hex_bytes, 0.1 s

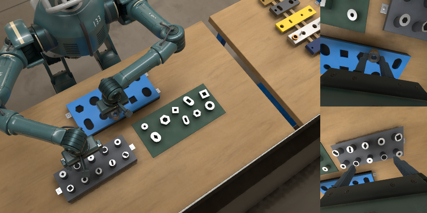R -195 1112 288, 0 100 0, -84 0 -54, 110. L -107 1163 489, 0 100 0, -84 0 -54, 34. Base. Camera 1253, 6 91 41, 100 -6 0

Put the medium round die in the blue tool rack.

80080080080080080000079086283E800800800FFF800800800
